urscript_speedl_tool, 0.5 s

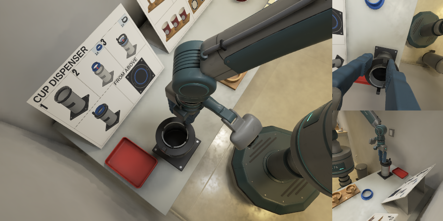R 23 553 187, -1 100 0, 76 1 -65, 38. Base. Camera 755, -7 93 36, 100 7 0

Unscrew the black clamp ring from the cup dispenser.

speedl(in_tool([-0.080, -0.004, -0.026, 0.01, 0.00, 2.05]), a=5)
rq_move(148)
set_base([0.000, 0.000, 0.000])
